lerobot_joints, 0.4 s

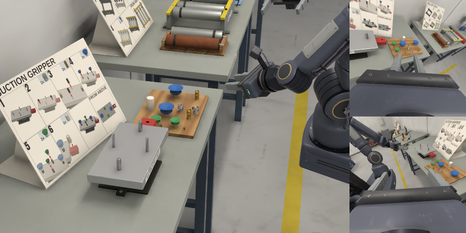R joints 18 18 4 102 48 89 69, 393 -135 321, -13 95 -27, 98 8 -20, 110. L joints 39 -20 -8 151 87 43 55, 334 270 238, 88 -25 -41, -14 -95 27, 32. Torso joints 524. Camera -351 1575 951, 49 -72 -49, -82 -57 1
{"right_j1.pos": 17.5, "right_j2.pos": 17.6, "right_j3.pos": 3.7, "right_j4.pos": 101.9, "right_j5.pos": 47.6, "right_j6.pos": 89.3, "right_j7.pos": 68.5, "right_grip.pos": 100, "left_j1.pos": 38.9, "left_j2.pos": -20.4, "left_j3.pos": -8.3, "left_j4.pos": 151.0, "left_j5.pos": 87.3, "left_j6.pos": 42.7, "left_j7.pos": 54.7, "left_grip.pos": 29, "t1.pos": 523.6}

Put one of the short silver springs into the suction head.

{"right_j1.pos": 17.5, "right_j2.pos": 17.7, "right_j3.pos": 3.7, "right_j4.pos": 101.9, "right_j5.pos": 47.6, "right_j6.pos": 89.3, "right_j7.pos": 68.5, "right_grip.pos": 100, "left_j1.pos": 32.6, "left_j2.pos": -4.4, "left_j3.pos": 12.9, "left_j4.pos": 149.7, "left_j5.pos": 137.8, "left_j6.pos": 27.9, "left_j7.pos": 17.1, "left_grip.pos": 29, "t1.pos": 523.6}
